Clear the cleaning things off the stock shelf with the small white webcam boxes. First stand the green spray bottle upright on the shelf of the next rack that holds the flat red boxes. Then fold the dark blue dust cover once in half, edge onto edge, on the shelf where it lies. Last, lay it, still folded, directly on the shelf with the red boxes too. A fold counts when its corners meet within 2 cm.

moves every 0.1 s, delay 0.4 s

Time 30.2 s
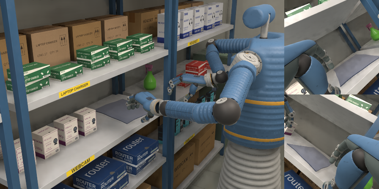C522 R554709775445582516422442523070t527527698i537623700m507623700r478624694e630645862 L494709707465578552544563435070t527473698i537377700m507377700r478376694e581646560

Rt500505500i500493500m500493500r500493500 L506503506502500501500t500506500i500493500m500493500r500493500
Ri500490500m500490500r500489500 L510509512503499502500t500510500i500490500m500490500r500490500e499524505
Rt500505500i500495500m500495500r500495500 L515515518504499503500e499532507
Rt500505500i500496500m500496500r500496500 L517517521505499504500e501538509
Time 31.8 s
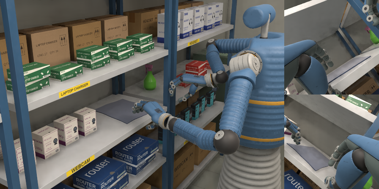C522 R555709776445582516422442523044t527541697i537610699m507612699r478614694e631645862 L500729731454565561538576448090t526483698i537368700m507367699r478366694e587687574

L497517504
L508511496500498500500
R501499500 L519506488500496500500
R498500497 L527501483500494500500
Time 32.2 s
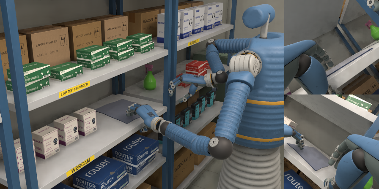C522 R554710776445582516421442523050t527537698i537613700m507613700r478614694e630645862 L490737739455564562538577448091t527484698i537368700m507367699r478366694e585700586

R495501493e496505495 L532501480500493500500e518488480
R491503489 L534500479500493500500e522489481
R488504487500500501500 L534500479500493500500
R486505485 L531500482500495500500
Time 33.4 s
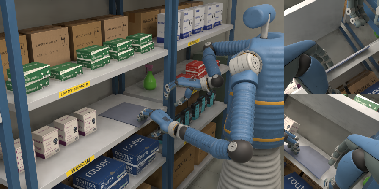C522 R546713767444581517422442524050t527537698i537613700m507613700r478614694e623649854 L508739727446563556544577455090t526483698i537367700m507367700r478366694e604700578

L502497500500500501500
L501498500
hold
hold
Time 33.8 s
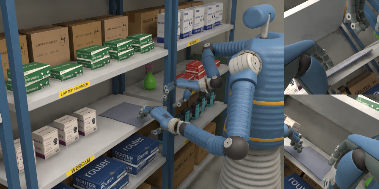C522 R544714766444581517422442523050t527537698i537613700m507613700r478614694e622651851 L508735727447564555545576454090t526483698i537367700m507367700r478366694e598695575

hold
hold
hold
L502499500
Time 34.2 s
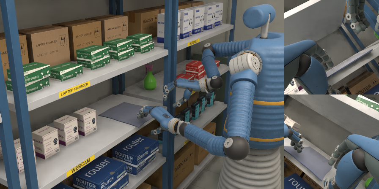C522 R544714766444581517422441523050t527537698i537613700m507613700r478614694e622651851 L508735727447564555545577454090t526483698i537367700m507367700r478366694e599695575

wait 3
R498505498501501503500t500504500i500496500m500496500r500496500 L498497495501501501500t500496500i500504500m500504500r500504500e507504501
R495512497502502507500t500510500i500495500m500495500r500495500 L495495490502503501500t500488500i500512500m500512500r500512500e515505500
R492521495503503510500t500504500i500495500m500495500r500495500 L491494483502504502500i500512500m500512500r500512500e519504498
R489525494504503512500t500503500i500495500m500495500r500495500 L489493480502505502500t500490500i500512500m500512500r500512500e513498496
R487530494504504514500t500502500i500495500m500495500r500495500 L486495477502505502500t500491500i500512500m500512500r500512500e493482489
R484534493505505516500m500496500 L483494476503505502500t500491500i500512500m500512500r500512500
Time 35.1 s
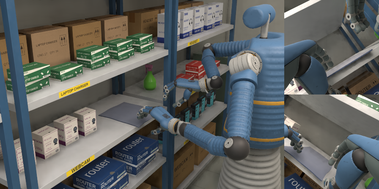C522 R543714766443580518423440524046t527539698i537610700m507611700r478611694e621653850 L508735726447564556544577454085t526480698i537370700m507370700r478369694e601696575

R482534495505505516500t500499500i500499500m500499500 L482496482503505502500t500491500i500512500m500512500r500512500
R480530499504503513500t500505499i500496499m500498499 L481497493503504502500t500490500i500505500m500505500r500506500
R480521505503502509500t500502500i500499500m500499500 L483500502t500495500i500501500m500501500r500504500
R482512510502501505500t500504499i500497499m500498499 L485500507t500493498i500505499m500503499
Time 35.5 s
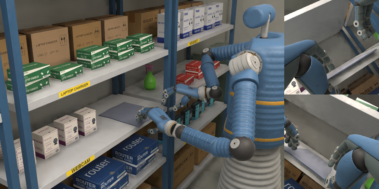C522 R538723764433570524434429524034t527545698i537604700m507604700r478605694e617663840 L503733720449561561539579454054t527467698i537387700m507387700r478386694e601690571

R486505511t500508498i500495499m500497499 L491500507500500501500t500497500i500503500m500503500
Rt499499500i500502500m500501500 Lt500493498i500504499m500502499
Rm500502501 Lt501482495i500509497m500505498
Rt500495502i500504501 L501498500t500499500i500501500m500501500
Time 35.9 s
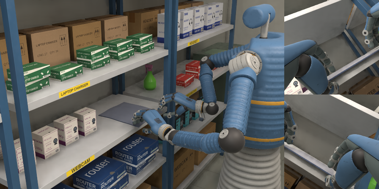C522 R530732764424558530446418522028t527548697i537601699m507602699r478604694e616671832 L497733717451558565536582455037t527457698i537394700m507394700r478395694e589683570

Rt500498501 Lt500495500i500503500m500502500r500505500
Lt499511503i500494502m500497501r500501500
Lt500507502m500498501r500499500
hold
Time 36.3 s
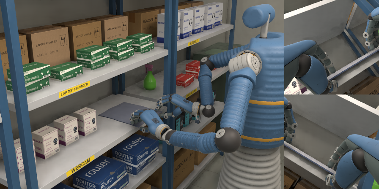C522 R527733767424557531447418522028t526549697i537602699m507602699r478604694e616670832 L495733719450557565535582455022t527447696i537401698m507398698r478396694e588683571

Rt500505500i500495500m500495500r500495500 Lt500497500i500504500m500504500r500506500
Lt500495500m500505500r500506500
Rt500505500i500495500m500495500r500495500 Lt500495500i500505500m500505500r500506500
Rt500504500i500495500m500495500r500495500 Lt500496500i500504500m500505500r500506500
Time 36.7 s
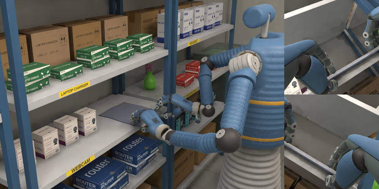C522 R527733767424557531447418522030t526547698i537603700m507603700r478604694e616670832 L495733719450557565535582455028t526451697i537398699m507397699r478397694e588683571

Rt500504500i500495500m500495500r500495500 Lt500496500i500504500m500505500r500506500
Rt500504500i500495500m500495500r500495500 Lt500496500i500505500m500505500r500506500
Rt500504500i500494500m500495500r500495500 Lt500496500i500505500m500505500r500506500
Rt500504500i500494500m500495500r500495500 Lt499496500i500505500m500505500r500506500
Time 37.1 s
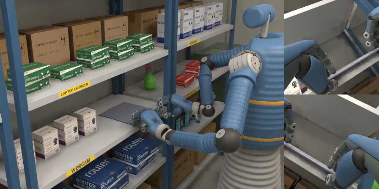C522 R527733767424557531447418522021t526551698i537598700m507598700r478599694e616670832 L495733719450557565535582455020t527448698i537402700m507402700r478403694e588683571

Rt500505500i500494500m500494500r500495500 Lt499496500i500505500m500505500r500506499
Ri500493499m500494499r500495500 Lt500495500i500506500m500506500r500506499
Rt500502499m500498499r500495500 Lt500496499i500508499m500507499r500505500
R502500500t501514496i500490497m500494497r500493500 Lt500494498i500505498m500503498r500502500
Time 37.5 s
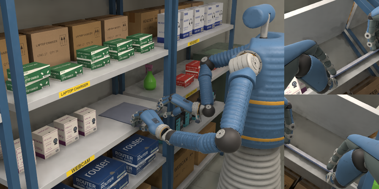C522 R527733767424557531447418522009t527556698i537591700m507591700r478592694e616670832 L495733719450557565535582455009t527444698i537408700m507409700r478411694e588683571

Rt502527491i499484494m501490496 Lt501479493i499513495m500507496r500501500
Rt504539485i499477490m501487494 Lt503466489i499519493m501511495
L502500500499500500500t504461485i499524491m501513494
hold
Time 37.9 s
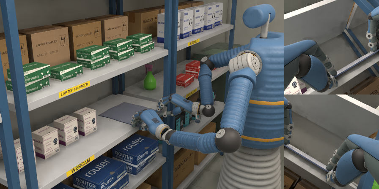C522 R527733767424557531447418522007t527556699i537588701m507590701r478586694e616670832 L495733719450557565535582455008t526444699i537410701m507411701r478418694e588683571

hold
R504493499499500498500e501498504 L503493498498500498500e506502498
R506482498499500497500e500491508 L505482497497500497500e513501495
R507469497498500496500e499483511 L507469495496499497500e521502493
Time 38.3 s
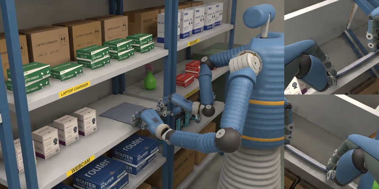C522 R527732767423556531448417522001t528561698i539588701m507587700r478581694e616670832 L495732719449556566535583456001t527438698i538410701m507413700r478419694e588683571

R508460496498500495500i497477491e497477511 L509461495496499497500e527505494
R507456495498500496500 L508456494496500497500e513490490
R505457494498500496500 L506456493497500497500e495470485
R503459493498500497500 L504457493498500498500e481454482
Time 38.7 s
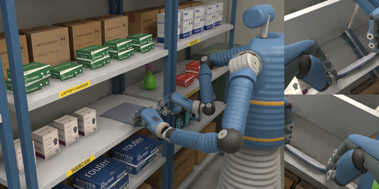C522 R528729766424558530447418522000t528561698i539588700m507587700r478581694e616669833 L495729718450558565536582455000t527437697i538411701m507414699r478419694e590684571

R501457492498500497500 L502456492498500498500e481451484
R501453490498500497500 L501452490498499498500e485450485
R502450489498500497500 L502449489497500497500e489449486
R503451488498500497500 L502450490497500497500e492452487
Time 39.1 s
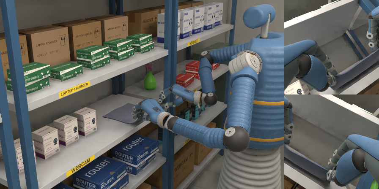C522 R530716764427563528442422524000t528561698i538588701m507586699r478581694e615661837 L497716715453563562540578452000t527437697i538411701m507415699r478419694e595680567

R503453489498500498500 L502452490497500497500e495458491
R503455489498501498500 L502454491498499498500e497460492
R504455490498501498500 L503455490498499498500e502464492
R505456489499500498500 L505455490498499498500e504464493
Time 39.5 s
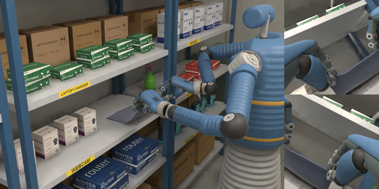C522 R530701760430567526439426526000t528561698i538588701m507586699r478581694e613654838 L497701712456566561543575450000t527437697i538411701m507415699r478419694e590662561

R507455489499500498500 L506454489498499498500e507464493
R508455489499500498500 L508454489498499498500e509463493
R509455489498500498500 L508454488498499498500e511461493
R510455488498500498500 L509454488498500498500
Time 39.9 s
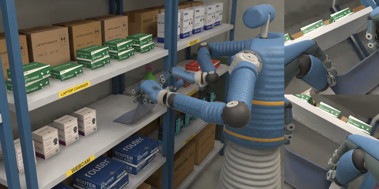C522 R530687756433570525436429529000t528561698i538588701m507586699r478581694e611647838 L498687708458569559546572448000t527437697i538411701m507415699r478419694e590648557

R510457489499500498500 L509454489498500499500e513461497
R509463490499500499500 L509460491498500499500e511465499
R507472493500500499500e494479490 L507469493
R505483496e496483493
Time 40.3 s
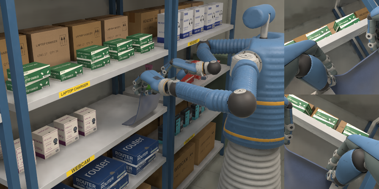C522 R532673752435573523434431530000t528561698i538587701m507586699r478581694e609640836 L500673704461572557549569446000t527437697i538411701m507415699r478419694e594635554

R503491498500500500500 L502491498
hold
L501497500
R502498501 L502497500500500500500
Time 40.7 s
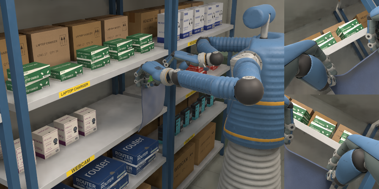C522 R535662749437575522432433531000t528561698i538587701m507586699r478581694e607634833 L503661701462574555550567444000t527437697i538411701m507415699r478419694e599621553

hold
hold
hold
hold
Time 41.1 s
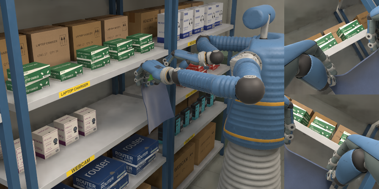C522 R535661749437575522432434531000t528561698i538587701m507586699r478581694e607631833 L502660701462574556549567445000t527437697i538411701m507415699r478419694e600620553

hold
hold
hold
hold
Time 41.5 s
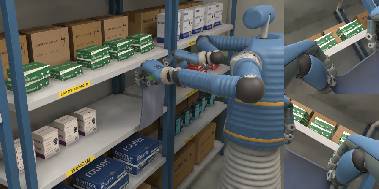C522 R535661749437574522432433531000t528561698i538587701m507586699r478581694e607631833 L503660701462574556550567445000t527437697i538411701m507415699r478419694e600620553

R500509502 L499509501500500501500
R498521504501500501500 L497521503501500501500
R494533507502501502500 L493533505501500502500
R491539508502501503500e502520502 L489538506502500502500e483541503
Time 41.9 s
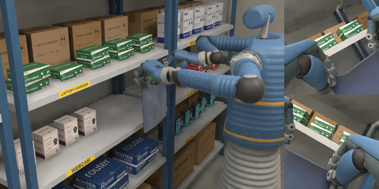C522 R535661749437574522432433531000t528561698i538587701m507586699r478581694e607631833 L503660701462574556550567445000t527437697i538411701m507415699r478419694e600620553

R486539512502501503500e504520504 L484539510501500502500e476538506
R478535517e506517509 L478536515501500502500e466532513
R470529523501500502500e508511513 L470530521501500502500e457525516
R462523529501500502500e509507516 L462523526501499503500e447512521
